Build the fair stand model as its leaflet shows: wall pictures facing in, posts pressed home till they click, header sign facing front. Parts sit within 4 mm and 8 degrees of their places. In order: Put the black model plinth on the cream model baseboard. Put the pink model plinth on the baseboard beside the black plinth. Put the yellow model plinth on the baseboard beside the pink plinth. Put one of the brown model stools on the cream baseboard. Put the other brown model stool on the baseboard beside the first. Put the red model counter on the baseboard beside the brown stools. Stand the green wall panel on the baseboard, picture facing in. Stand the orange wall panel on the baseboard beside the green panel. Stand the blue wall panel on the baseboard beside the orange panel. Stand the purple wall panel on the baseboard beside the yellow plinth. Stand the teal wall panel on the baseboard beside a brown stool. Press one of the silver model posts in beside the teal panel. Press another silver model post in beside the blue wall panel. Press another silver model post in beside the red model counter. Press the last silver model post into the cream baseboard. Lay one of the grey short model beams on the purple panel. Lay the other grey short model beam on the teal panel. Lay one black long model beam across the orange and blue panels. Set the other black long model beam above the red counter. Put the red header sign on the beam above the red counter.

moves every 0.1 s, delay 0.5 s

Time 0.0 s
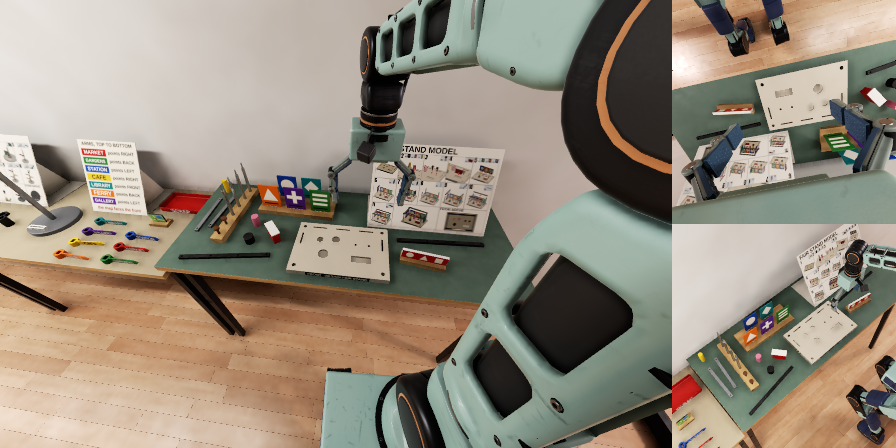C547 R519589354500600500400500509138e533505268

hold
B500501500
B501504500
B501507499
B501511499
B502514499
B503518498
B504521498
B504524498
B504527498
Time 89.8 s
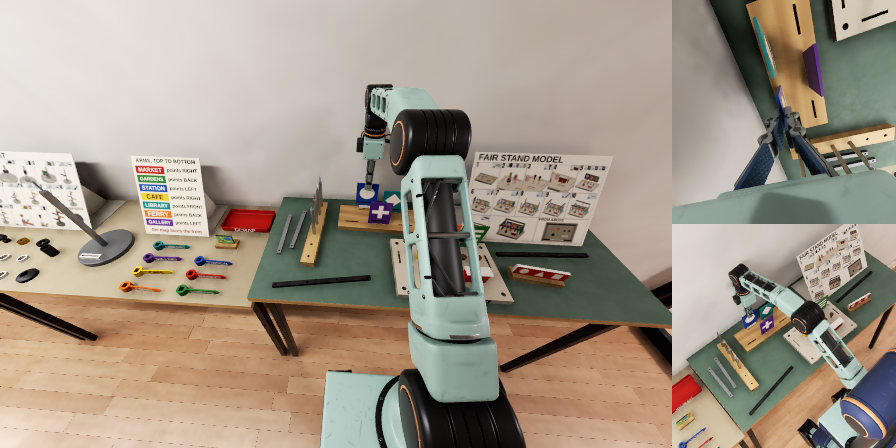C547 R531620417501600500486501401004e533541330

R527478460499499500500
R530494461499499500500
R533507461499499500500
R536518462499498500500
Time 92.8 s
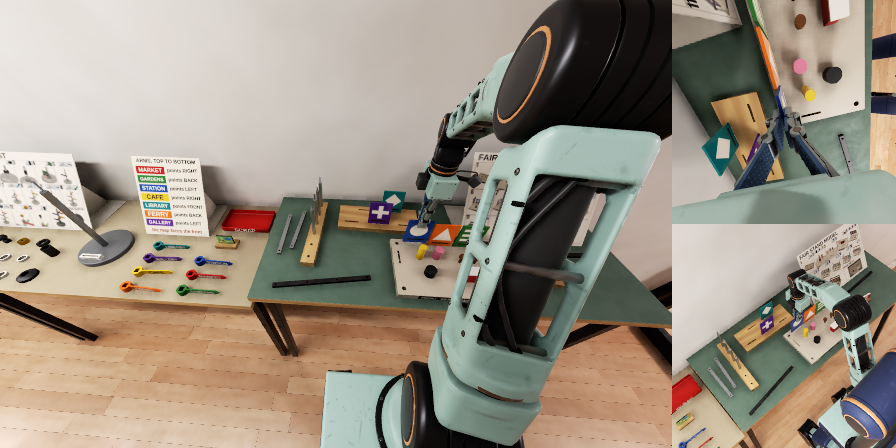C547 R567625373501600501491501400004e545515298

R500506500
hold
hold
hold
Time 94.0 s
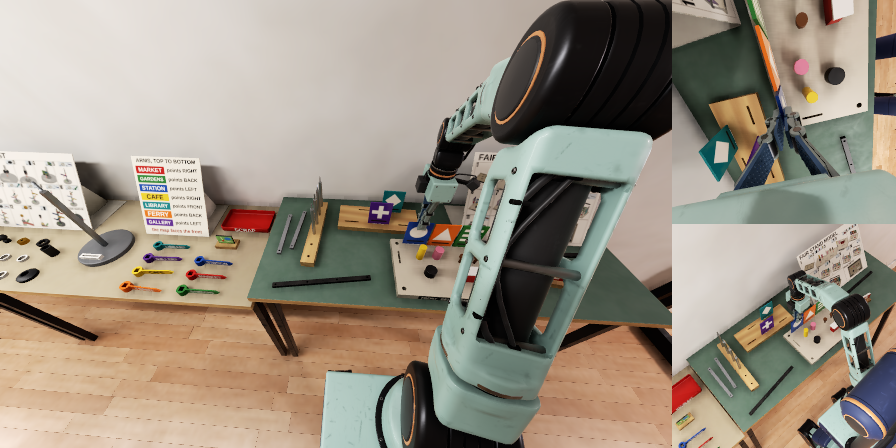C547 R568628373501600500491501400004e546515299

hold
hold
R500492501
R500483502500501500500
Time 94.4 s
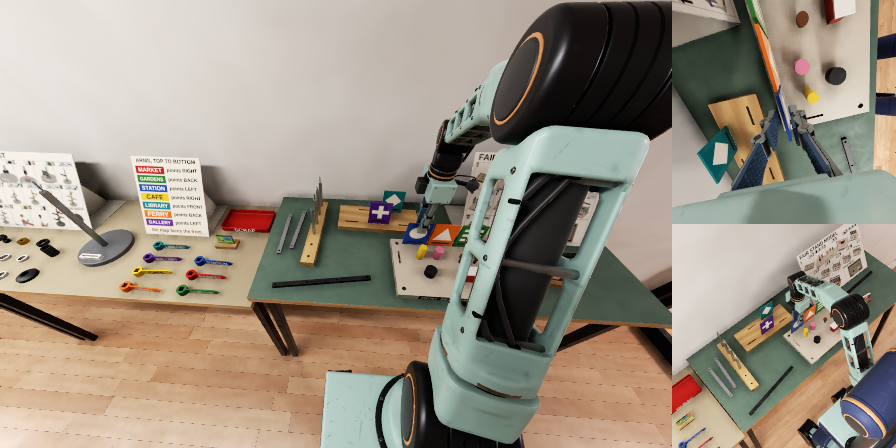C547 R568628373501600500491500400020e546515300

R500476502500504500500
R499475503500510500505
R496477504500519500500
R493480506500527500500
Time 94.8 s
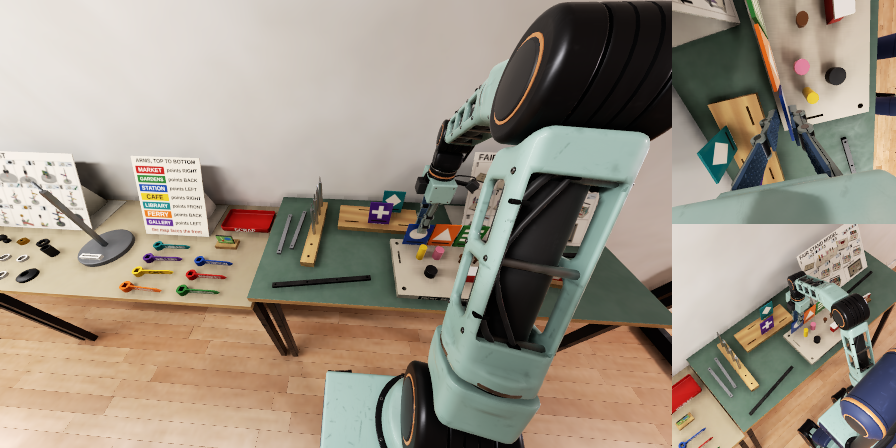C547 R568628373501600500491500400020e546515300

R491483507500531500500
R490485509500533500500
R490488511500535500500
R490491511500535501500
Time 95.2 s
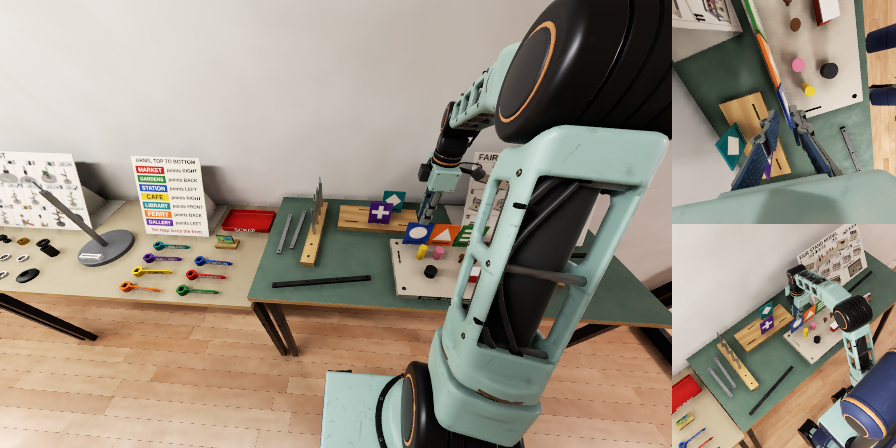C547 R568618374501600501480501402022e545514297

R490492510500535501500
R489493510500535500500
R489496510500535500500
R490497510500535500500e488505508
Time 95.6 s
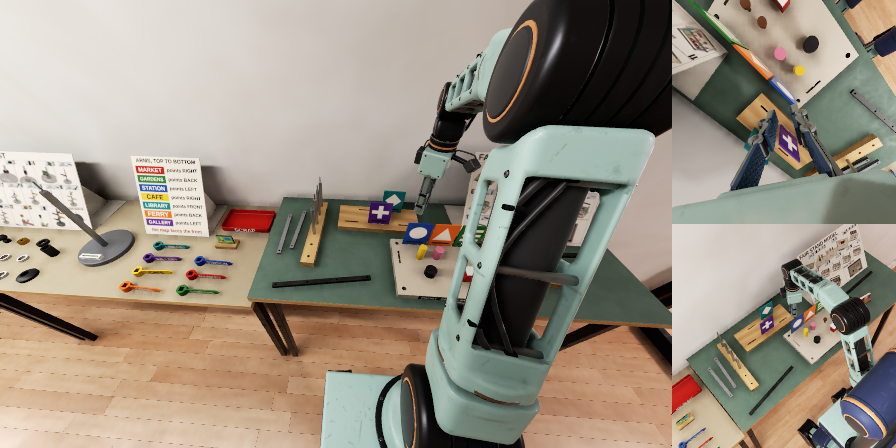C547 R564611378501600500437501422025e542513297

R490496510500535500500
R489497511500535500500
R489498512500535500500
R489500511500535500500
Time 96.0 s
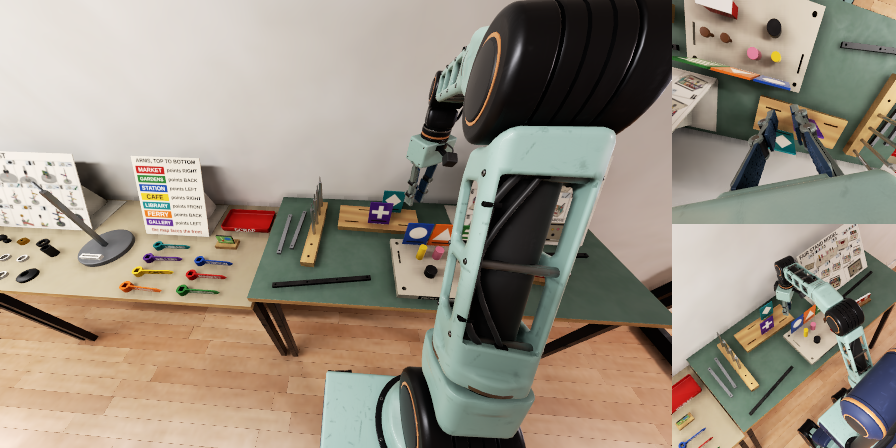C547 R559607383501600500405501470025e538515300

R489502511501535500500
R489504511501536500500
R489506511500535500500
R488506511500535500500
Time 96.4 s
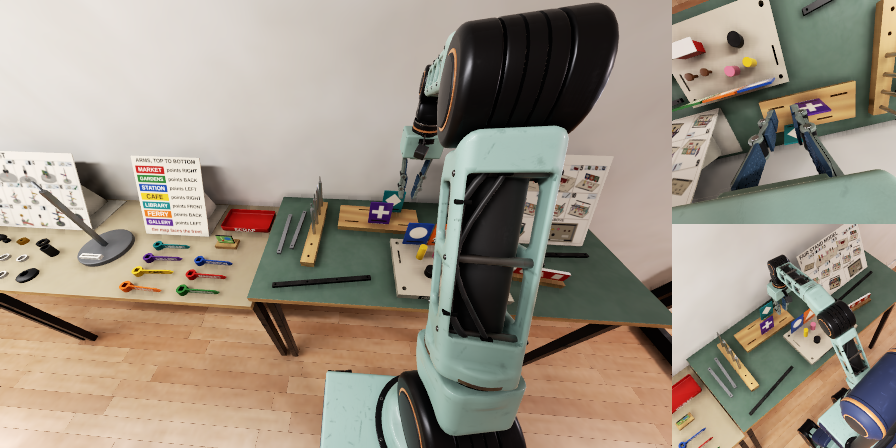C547 R555606387501600499401501516025e534517303

R488508510500535500500
R488509509501535500500
R488512509501534500500
R489513509501532500500
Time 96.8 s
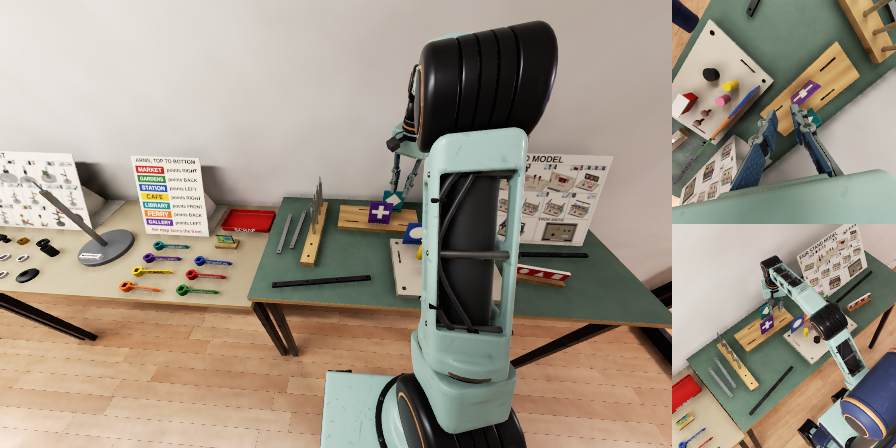C547 R550607392500600499423501564025e530520307

R491515508500529501500
R494514506500525500500
R497512503500518500500
R497510501501512500500
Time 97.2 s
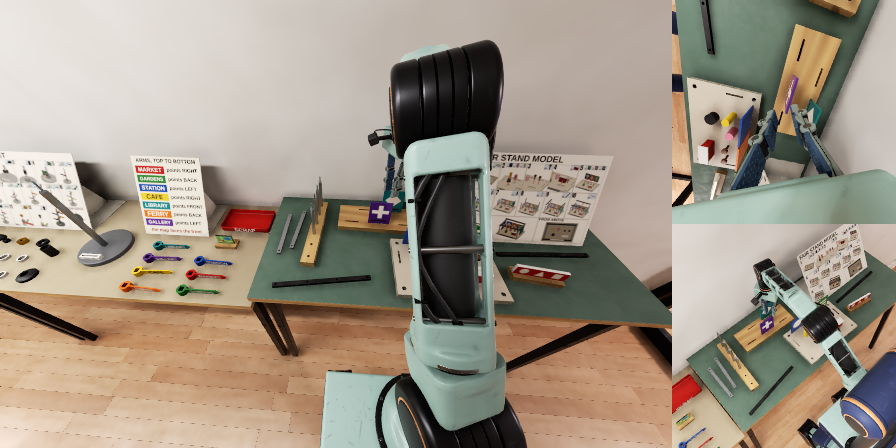C547 R545611396500600499465501594025e525523312

R498506500
R500502500
R501500500500500500500
hold
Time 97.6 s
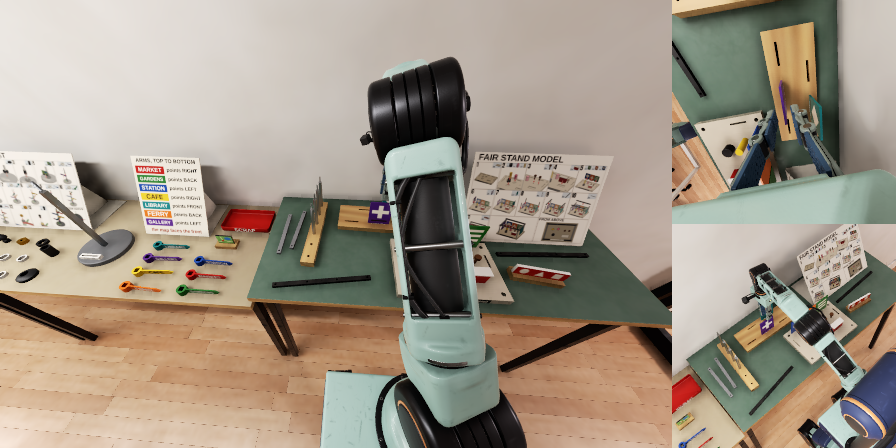C547 R542617399500600499506501600025e521527316

R500501500
R500510500
R501521499
R500524499
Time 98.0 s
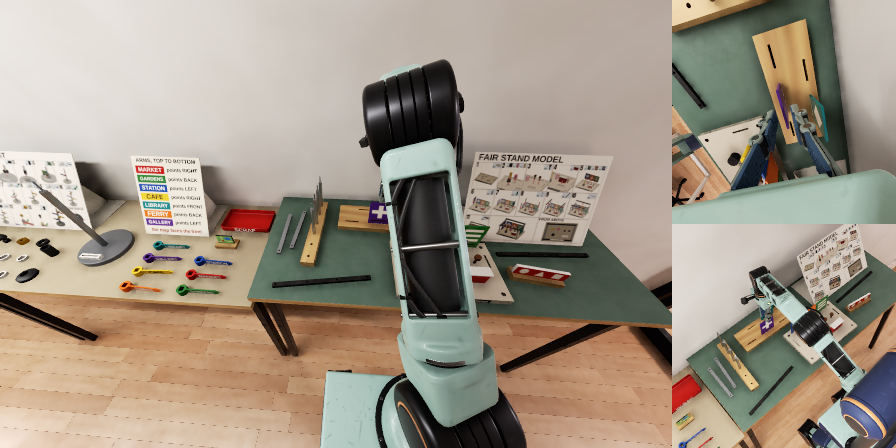C547 R541619399500600500513500599025e520528316

R500519499
R499511499
hold
hold
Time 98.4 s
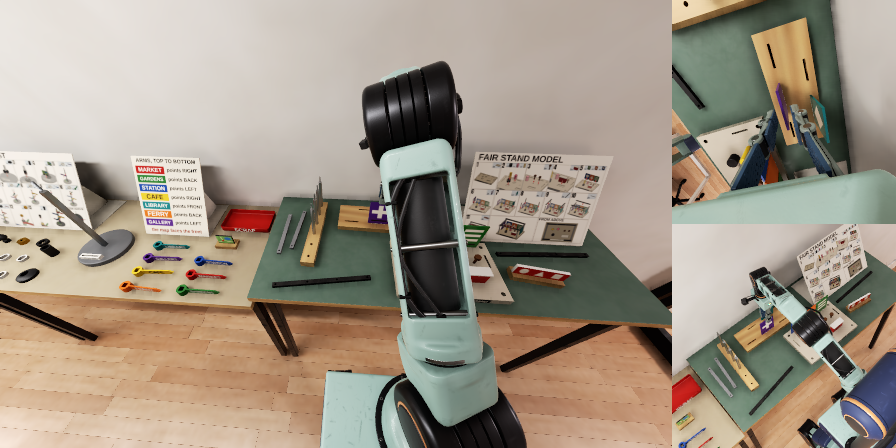C547 R541622399500600500513500599025e520528317

R500500501500500500475
hold
R500500500
hold
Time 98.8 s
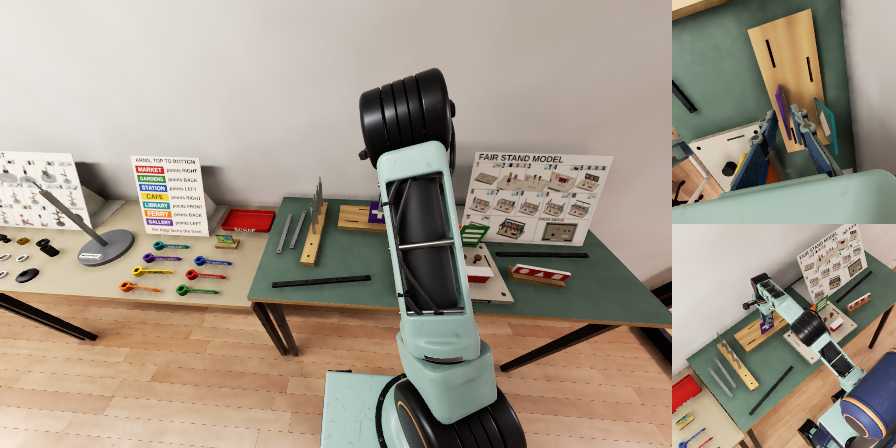C547 R541629399500600500513500599025e520530318

hold
hold
R500499500
R500494500
R500488500
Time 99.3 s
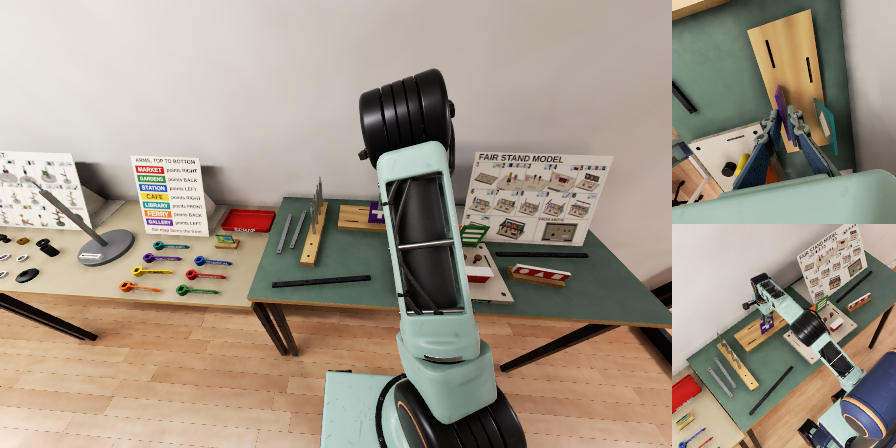C547 R541629399500600500513500599006e520530319

R501485499
R501486499
R500491500
R500497500
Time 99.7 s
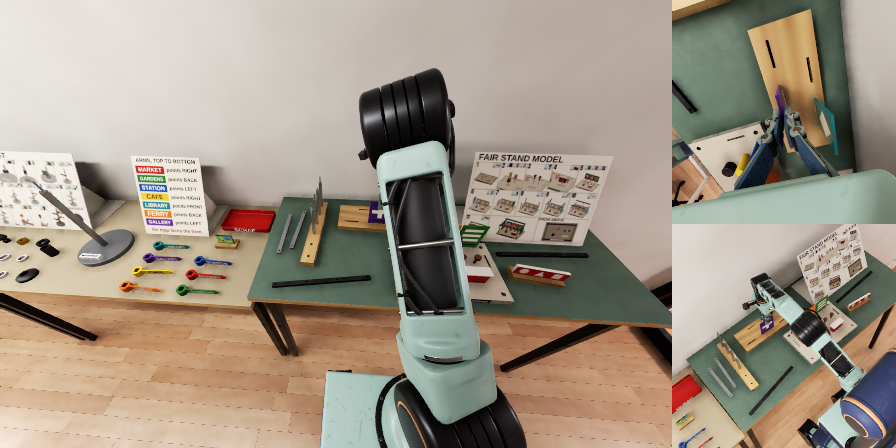C547 R541629399500600500513500599004e520530319

hold
hold
R500492497500496500500
R500484493500492500500
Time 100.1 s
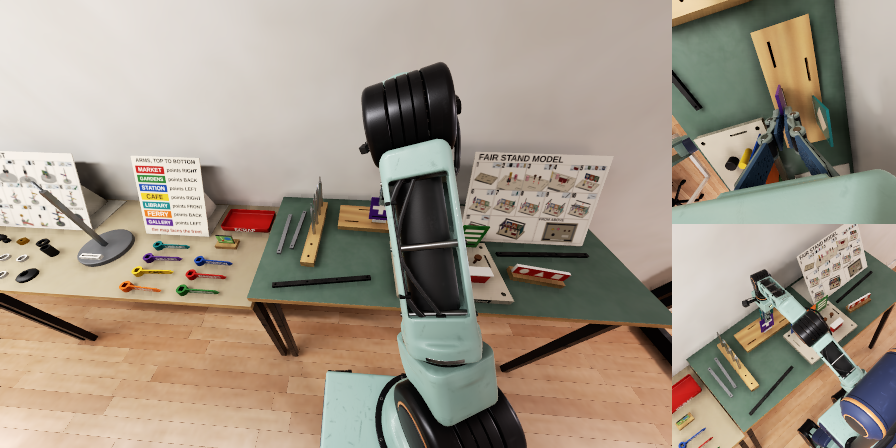C547 R541623399500600500513500599004e520528317

R500477488500486500500
R501476483500480500500
R502477477500474500500
R503480473499470500500
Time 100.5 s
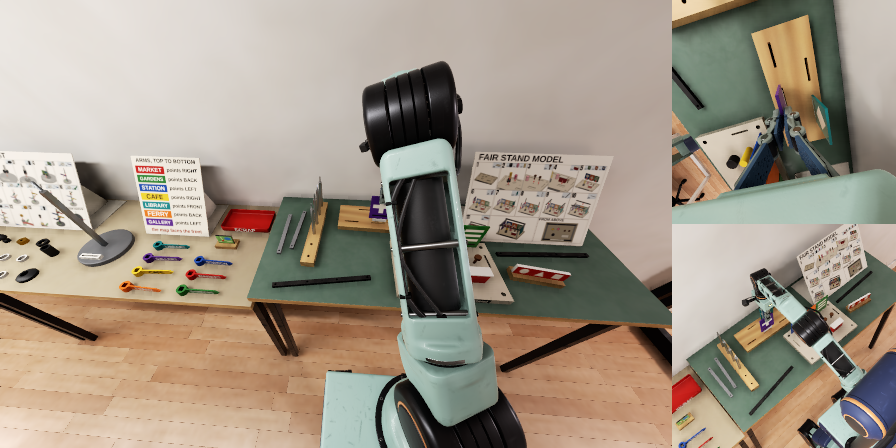C547 R542622399500600500512500599004e520528317

R504486472499468500500
R506491472499468500500
R508495472499468500500
R510499472499467500500
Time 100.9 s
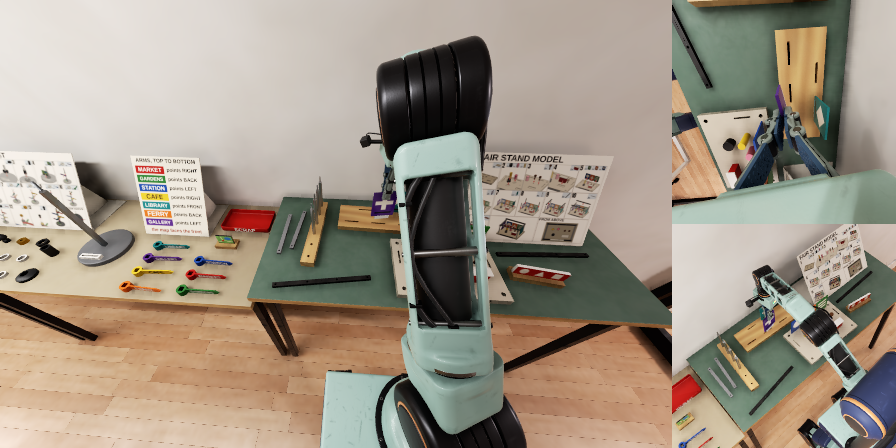C547 R542612393500600501488499599004e522523310

R511504471499466500500
R511508471500467500500
R513513471500468500500
R514517473500469500500
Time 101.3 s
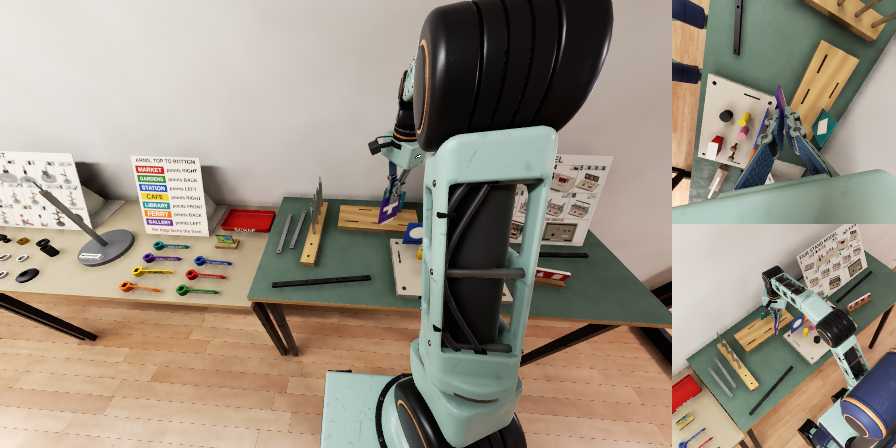C547 R544607381500600500444500583004e526514298

R511523479499474500500
R506527485499480500500
R502524493499487499500
R500516498
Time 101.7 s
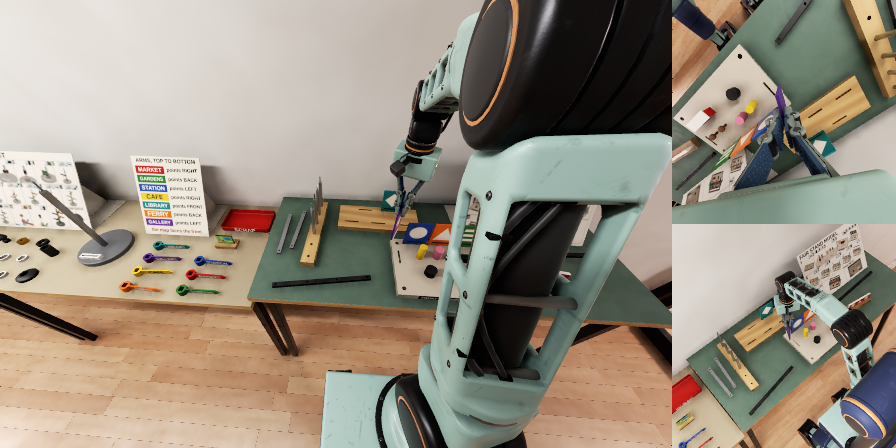C547 R548609368500600500411500545004e531509288

R499508500500499500500
R499503500
hold
hold
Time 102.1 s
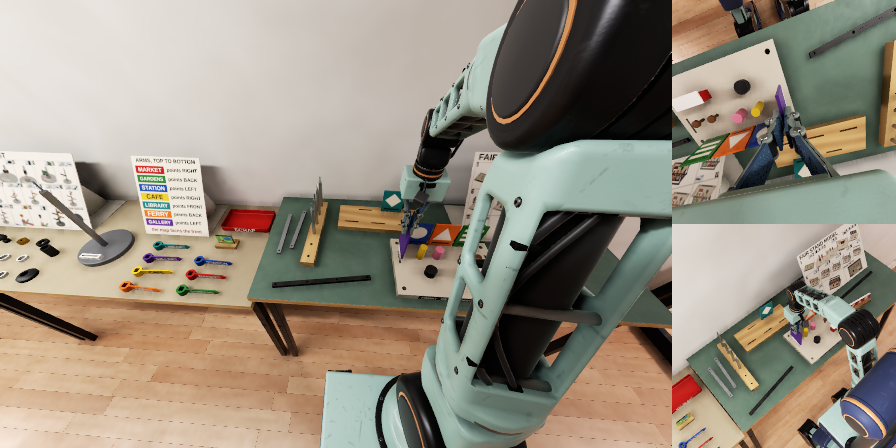C547 R552621360500600499400500510004e534508285

R501501501
R503503502
R503504502
R502504501e496501503
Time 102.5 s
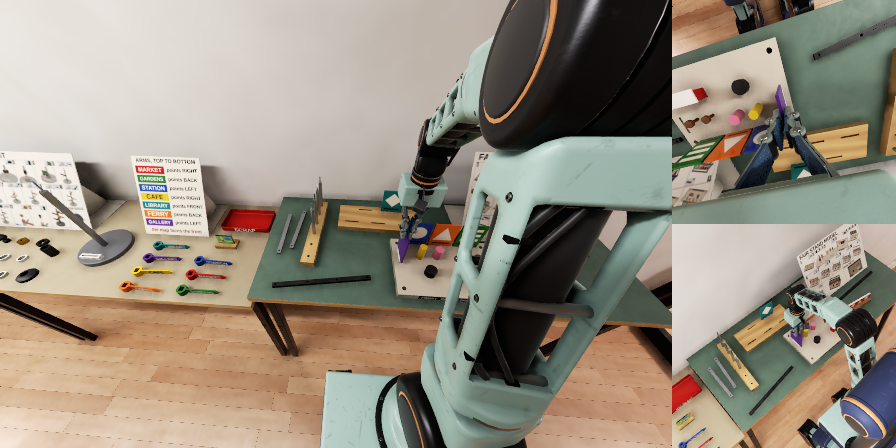C547 R552623360500600499400500509004e533509286

R501505500
R500506500
hold
hold
hold
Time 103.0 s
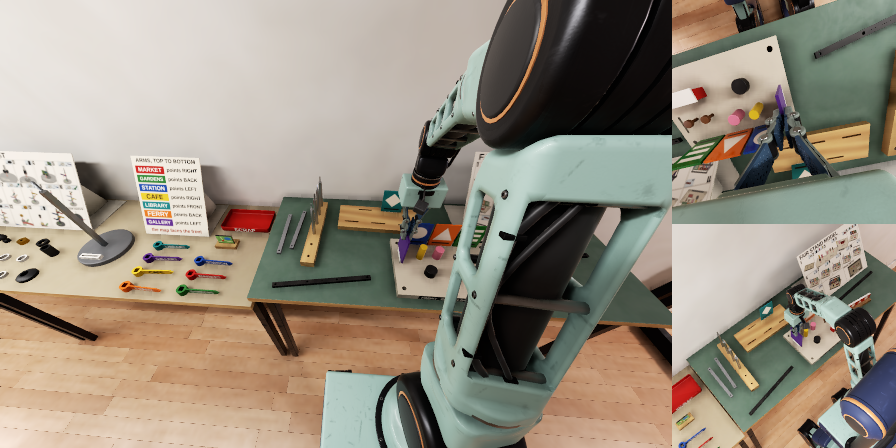C547 R552624360500600499400500509004e534509287

R501505500
R501510501
R501508501
R501502501501500499514
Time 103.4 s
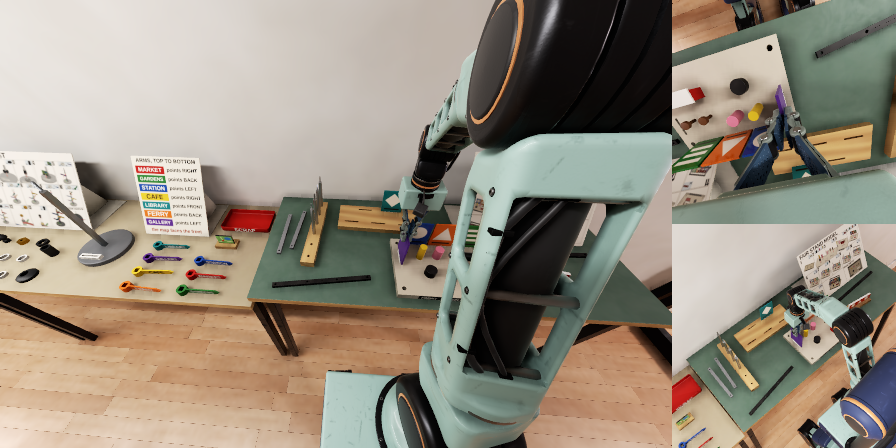C547 R553626360500600499400500509004e533510288

R501502500
hold
R500500500500500500500
hold
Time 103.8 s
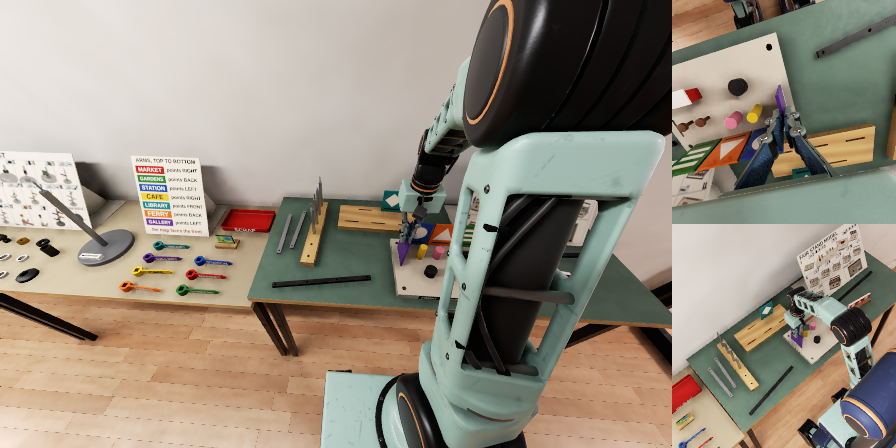C547 R553628360500600499400500509004e533510290

hold
hold
hold
R500492500
